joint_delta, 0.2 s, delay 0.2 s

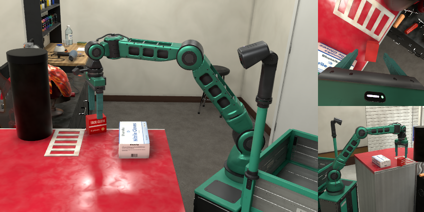R joints -38 33 -9 63 -33 83 -4, 804 351 1045, 0 0 -100, 92 -39 0, 100. Camera -268 1247 1616, 58 -73 -36, -77 -64 5

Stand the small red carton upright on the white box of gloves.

R463503433560494432476464
